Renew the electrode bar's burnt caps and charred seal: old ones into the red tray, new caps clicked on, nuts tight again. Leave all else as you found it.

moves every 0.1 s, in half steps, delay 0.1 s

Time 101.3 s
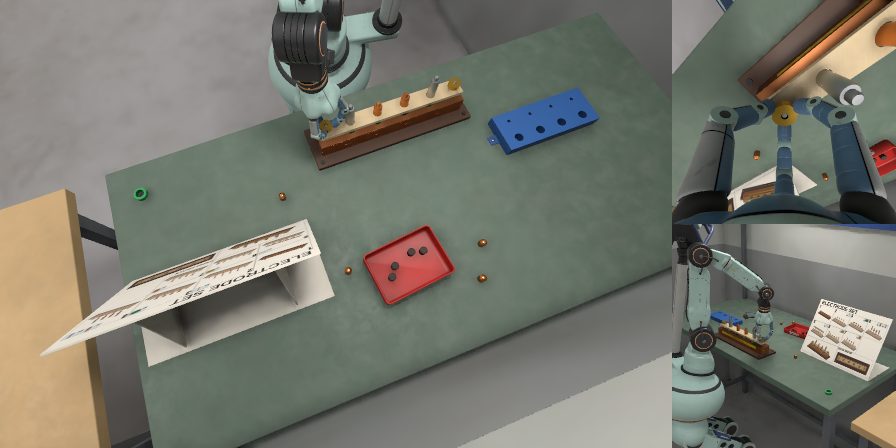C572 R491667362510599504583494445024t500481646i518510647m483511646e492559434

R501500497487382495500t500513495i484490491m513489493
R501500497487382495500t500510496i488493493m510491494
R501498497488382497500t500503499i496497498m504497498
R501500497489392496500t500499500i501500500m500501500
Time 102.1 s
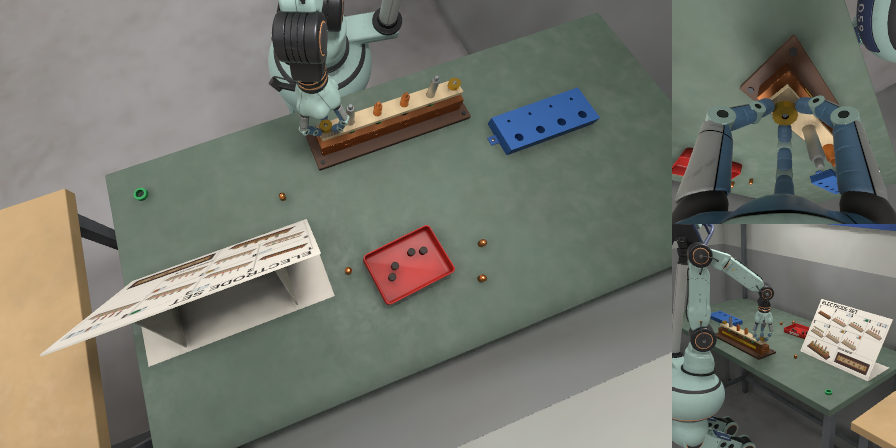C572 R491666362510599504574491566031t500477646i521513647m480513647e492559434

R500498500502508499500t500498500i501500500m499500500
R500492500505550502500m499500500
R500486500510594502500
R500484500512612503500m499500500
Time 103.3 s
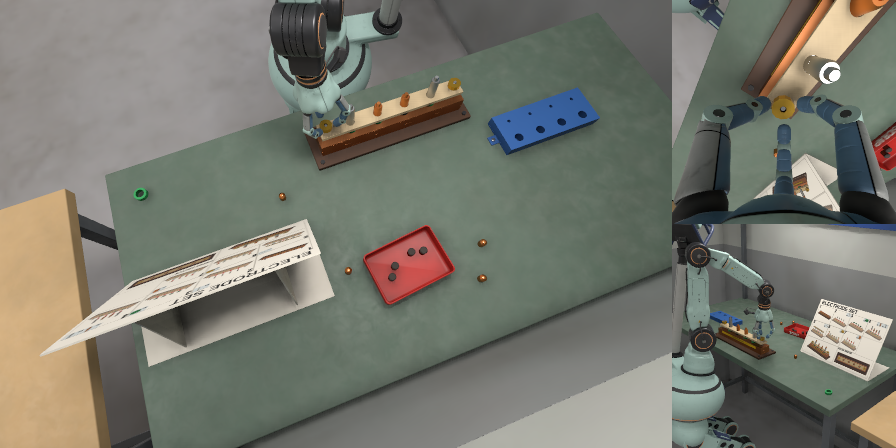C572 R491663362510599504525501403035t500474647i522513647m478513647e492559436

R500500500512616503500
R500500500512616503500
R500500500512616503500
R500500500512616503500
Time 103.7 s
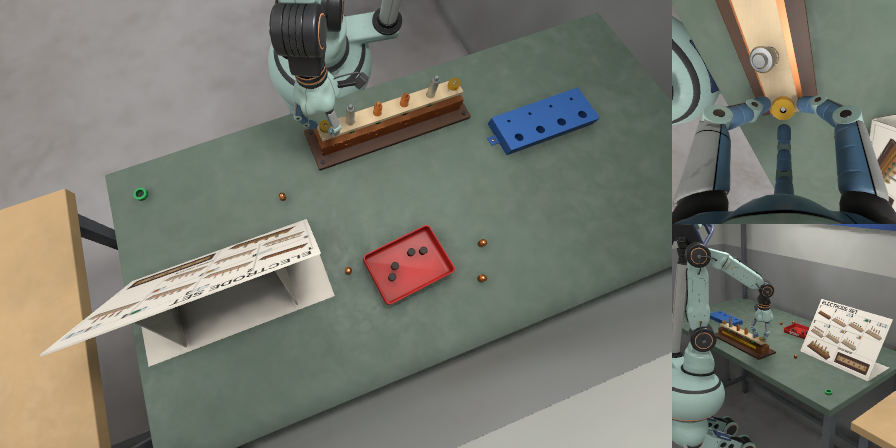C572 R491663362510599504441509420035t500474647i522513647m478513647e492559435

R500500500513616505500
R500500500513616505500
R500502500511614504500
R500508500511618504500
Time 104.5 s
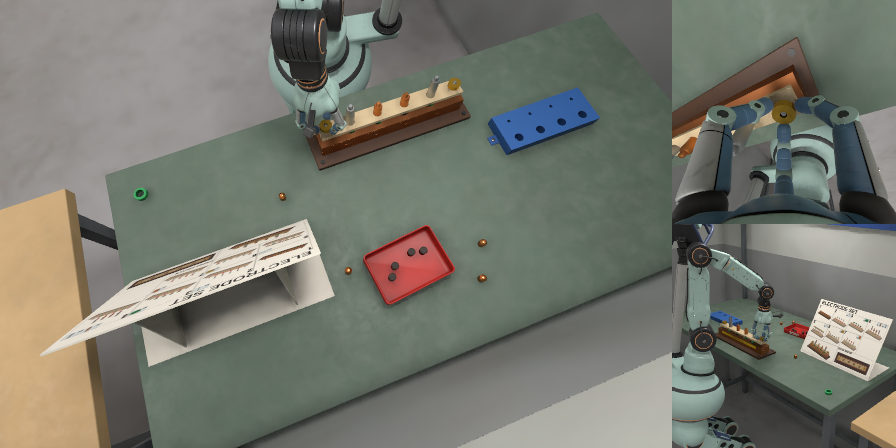C572 R491666362510599504427505568029t500478647i519511647m480512647e492559434

R500500500492430497500t500504498i496498498m505497498
R500500500489392496500t500509496i490494495m512494495
R500500500488384497500t500514494i485491491m517491491
R500500500488384497500t500514493i484490491m518491491
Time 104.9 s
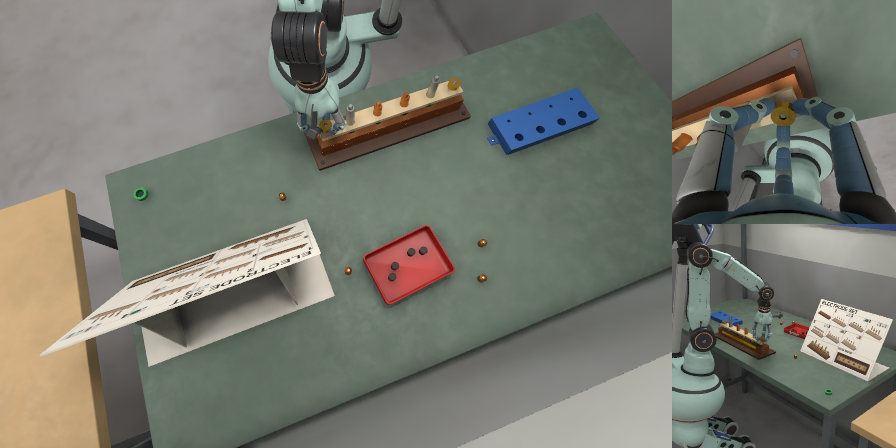C572 R491667362510599504406508534025t500480647i517510647m481510647e492559434

R500500500488382497500
R500498500488382497500m516492492
R498498501489382496500
R497498499489384496500
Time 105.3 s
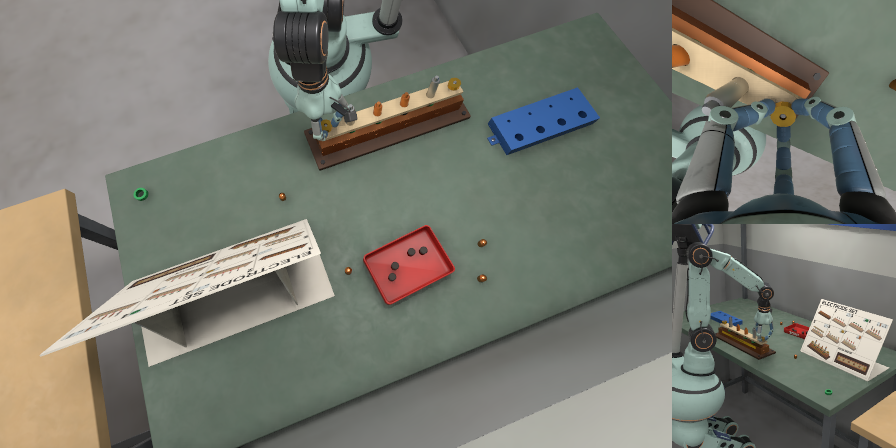C572 R492667362509600504416510447024t500480647i517509646m482510646e492559434

R499498498489386494500
R499498498487384495500t500514494m514492494
R497498499487382495500
R499498498488382497500
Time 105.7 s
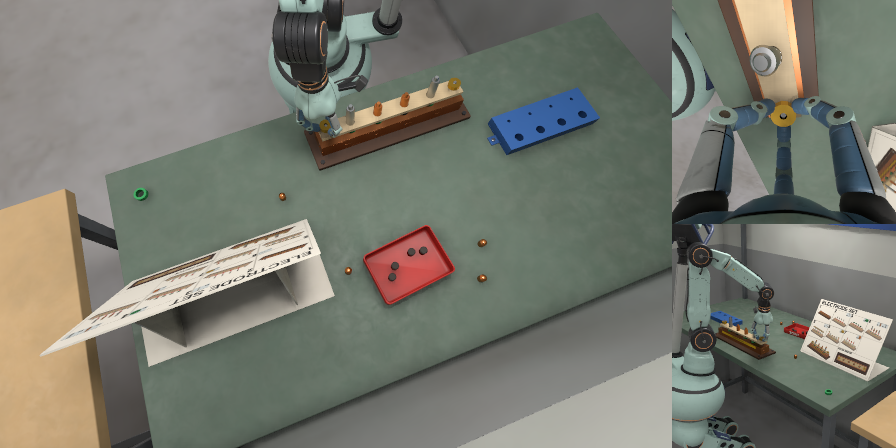C572 R491666362510599504488505401024t500480646i517509647m483510646e492559434

R499500498488384497500
R499500498488384497500
R499500498488382497500
R499500498489384496500
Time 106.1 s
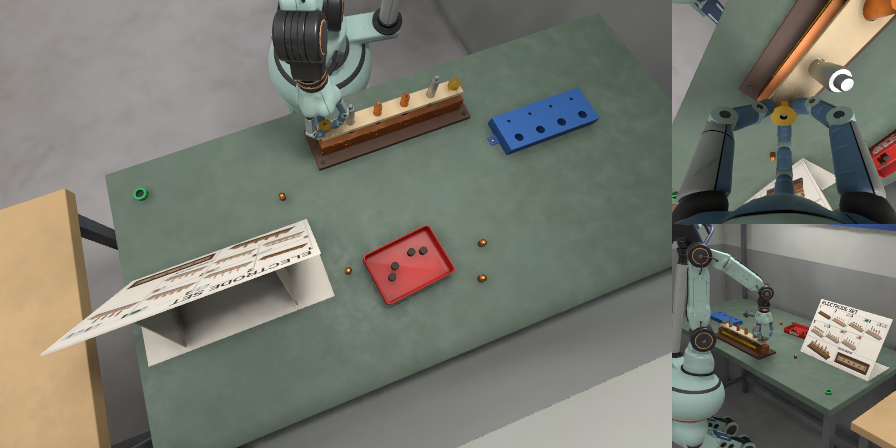C572 R491666362509599503570496428024t500480646i518509647m483511646e492559434

R499500498489386496500
R499500498488384497500
R499500498488384497500i482492490m513490493
R501500497488382497500
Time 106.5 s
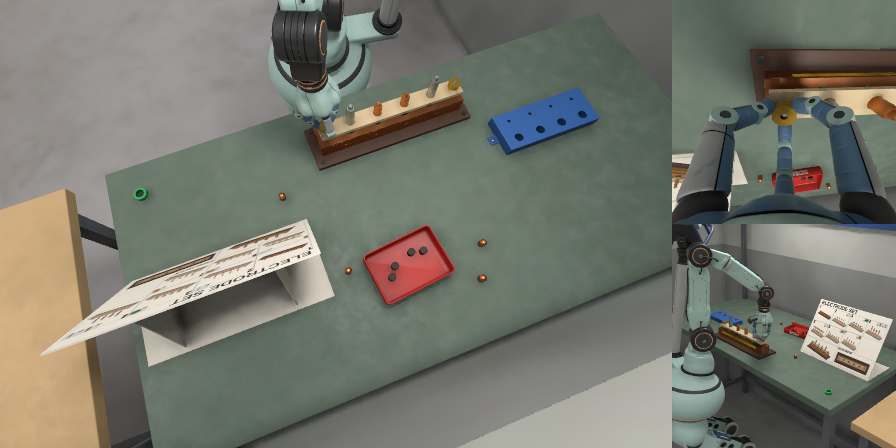C572 R491666362509599504600491497024t500481646i518509647m483511646e492559434

R501500497489392496500
R499496498494434496500
R499494498497478499500
hold
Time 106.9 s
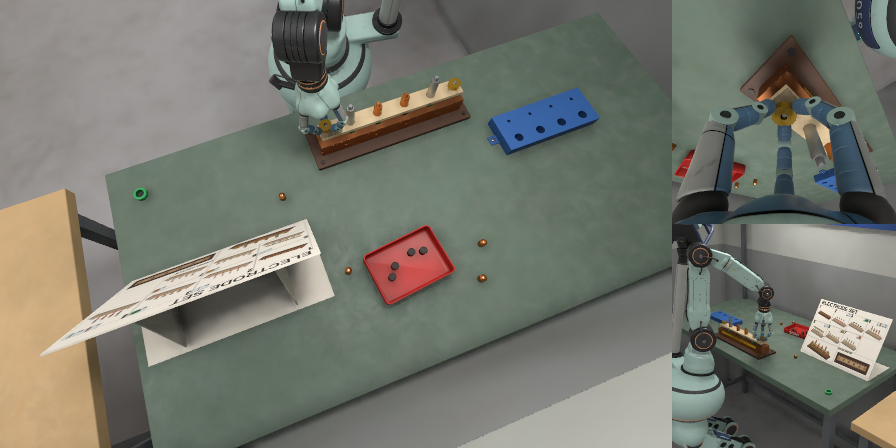C572 R491666362510599504574490566024t500481646i517510647m482511647e492559434

R502498499m514489491
hold
hold
R500484500
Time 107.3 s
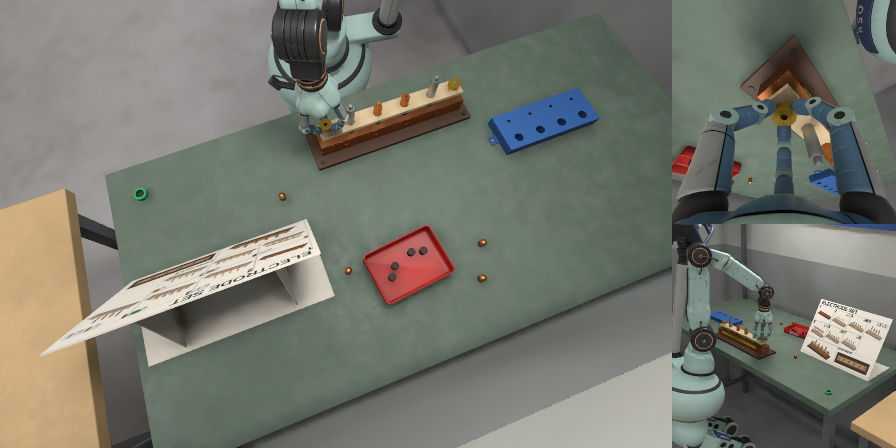C572 R491666362509599504574491567023t500481646i517510646m482510646e492559434

R502470499
R503462497
R506460493502506499500t500511495i487492493m513492494
R512470482502534499500t500509496i490493494m511493495
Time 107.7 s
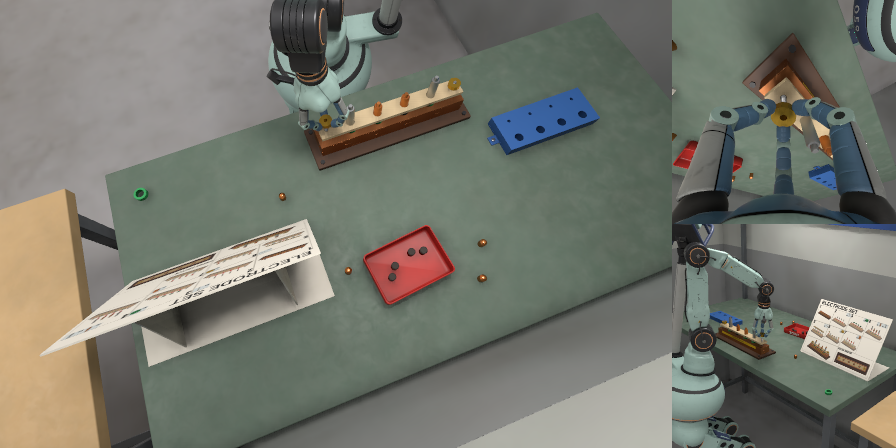C572 R492659361509599503575491566024t500481646i516510646m481510646e492559438

R519484470500566500500t500510495i488492493m512492494
R525502463500584500500t500512495i486491492m514491493
R529516457500592500500t500513494i484490491m516491492
R532524453499596498500
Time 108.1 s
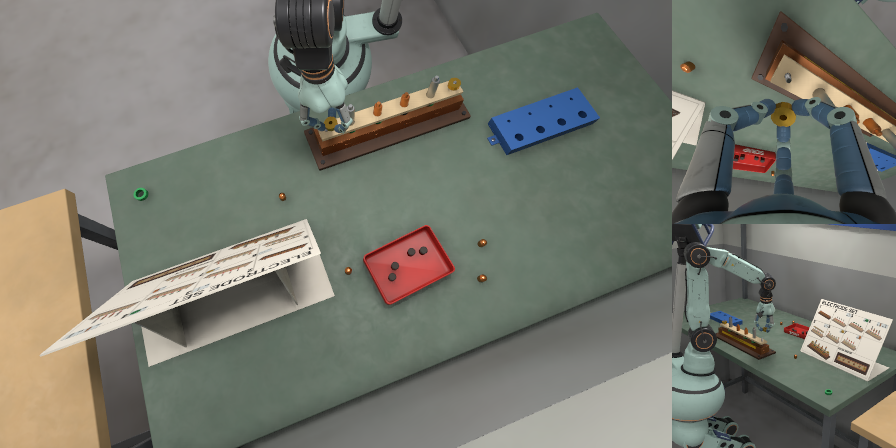C572 R496657354510600499597491521024t500481646i516510646m481510646e491559433

R533524451499600498500
R533524451500602500500
R535526450500604500500
R532528453499602498500
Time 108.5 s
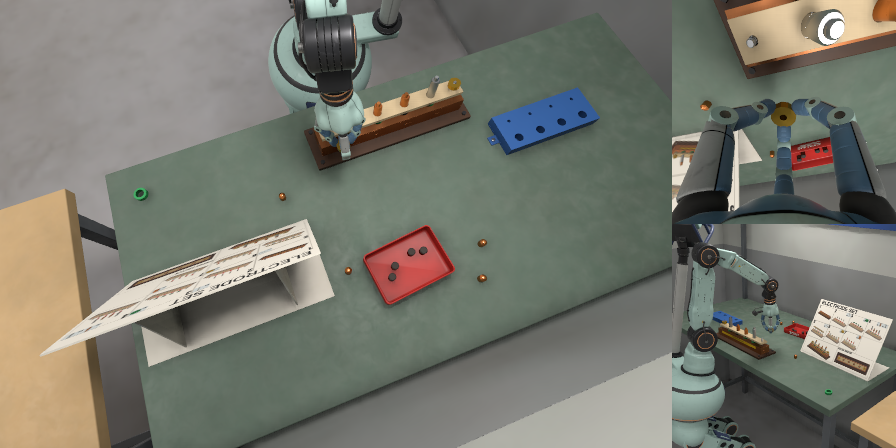C572 R503662345506600493590491456024t500481646i517509646m482510646e490559426

R526530460499596498500
R521544469499570498500
R517556479499538498500
R509552490500516500500
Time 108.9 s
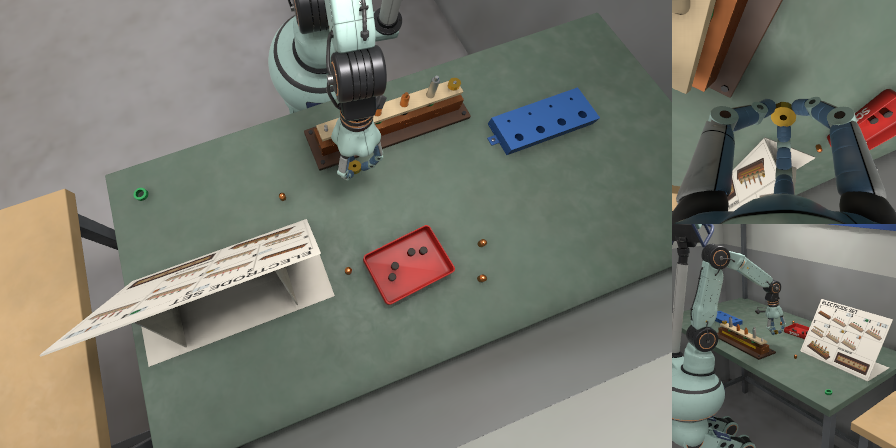C572 R509669336501600490543491410024t500481646i517509646m482510646e492562414

R501538497
R498520501
hold
hold
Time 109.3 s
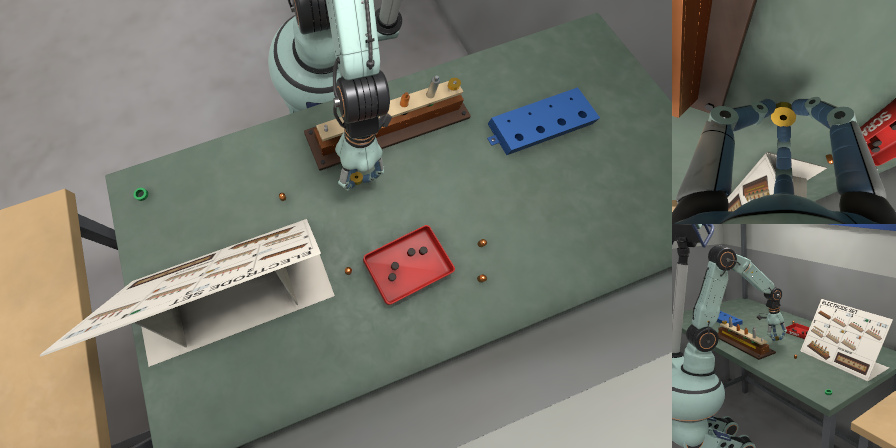C572 R510678334500600490537491407024t500481646i517509646m482510646e494564408

hold
R503510501
R503522501
R503528501501500502500
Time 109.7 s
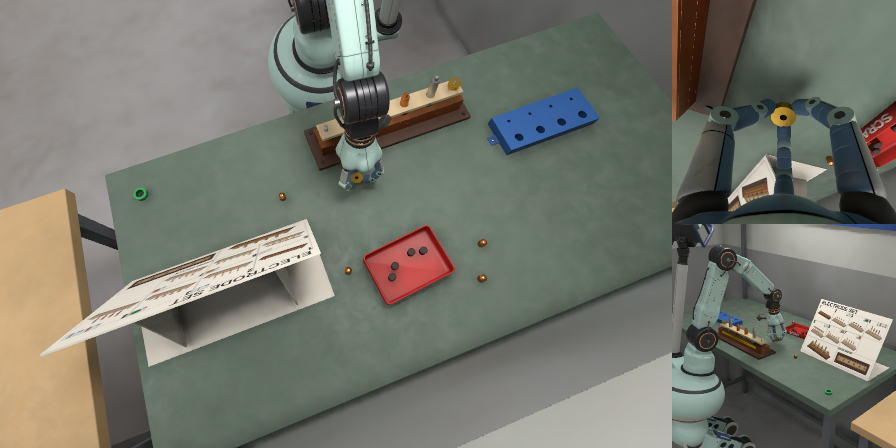C572 R510680334500600490537491408024t500481646i517509646m482510646e494564407

R503528501
R500522500
R500516500502500499500t500510496i488493494m511492494
R500508500t500503498i496498498m504497498
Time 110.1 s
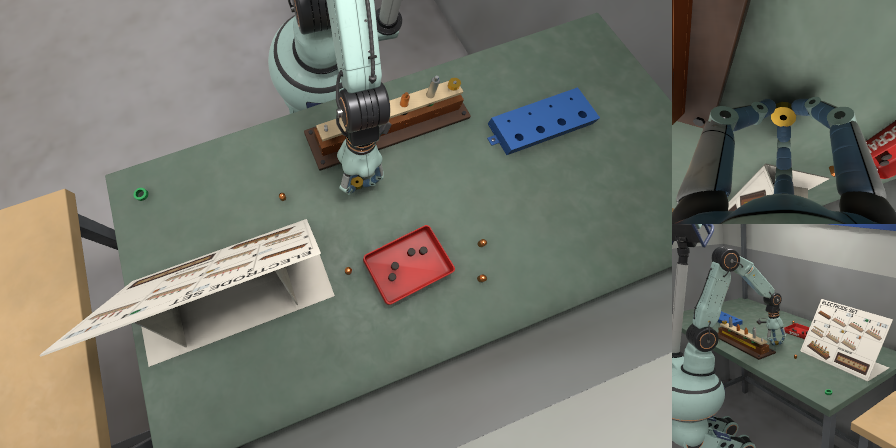C572 R511686334499600491537492407024t500480646i517509646m482510646e495566403

Rt500499500i501500500m499501500
Rt500497500i503501500m497502500
Rt500495500i504502500m496502500
Rt500493500i506504500m495503500
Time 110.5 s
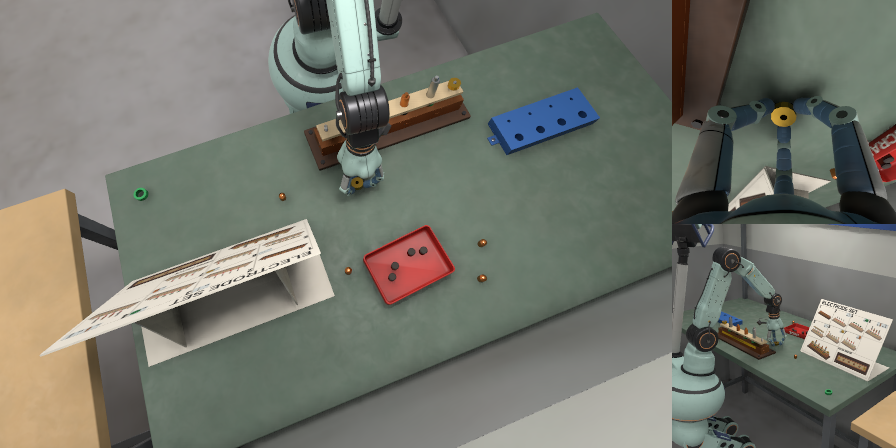C572 R511686334500600492537492407030t500477646i520511646m479512646e495566403

Rt500495500i505503500m497502500
hold
hold
hold
R500484500
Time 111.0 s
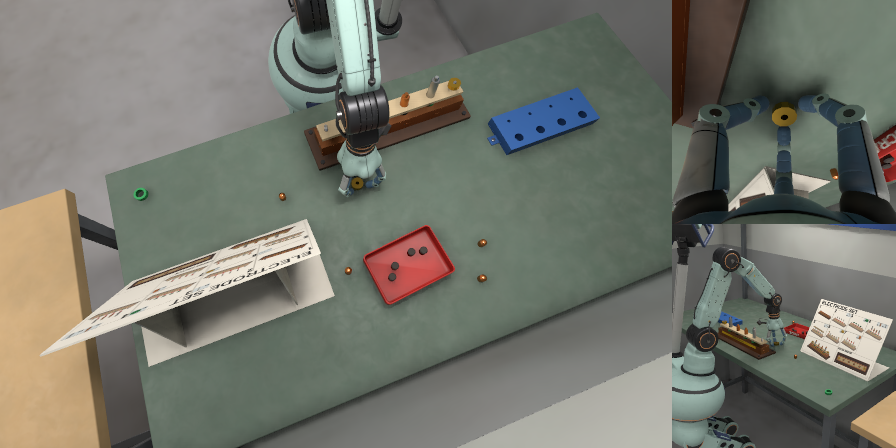C572 R511686334500600492537492407040t500472646i524514646m476514646e495566403

R501464502
R511446510500508500500t500504499i495497499m505497499
R525436522500520500500t500500501i500501500m501500500
R545442544500538500500t500505499i494497498m506496498
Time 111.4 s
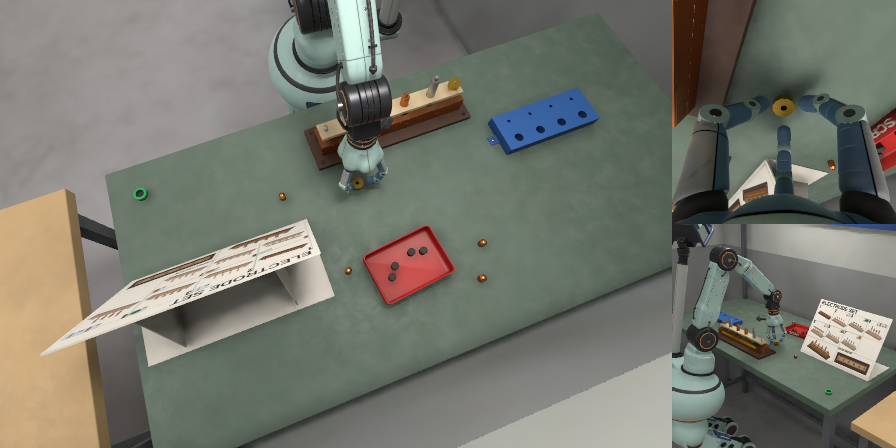C572 R512677336499600491533492406036t500474646i522513646m478513646e493563411

R564452562501556497500t500499501i501501501m498501501
R574458570500566496500t500499500m498501501
R581458576501570497500
R582458578501570497500
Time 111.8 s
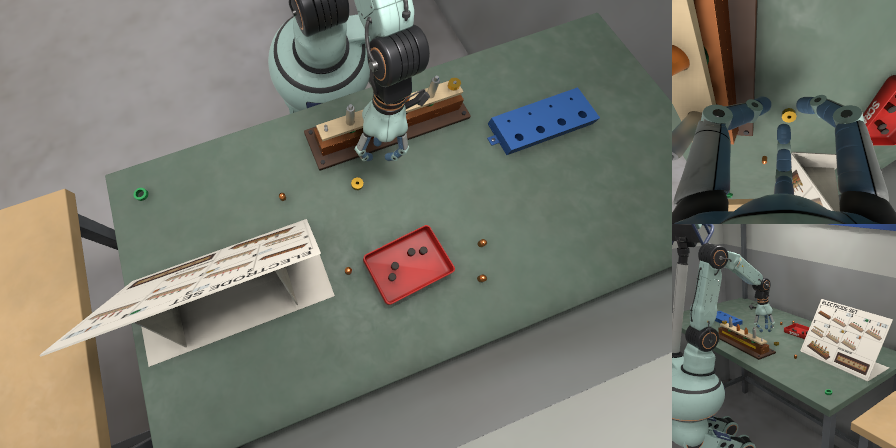C572 R524667348497600491496491400035t500474647i522513646m478513646e491560420

R581458576500570496500
R582456578500572496500
R583456580501572497500
R584458577501572497500
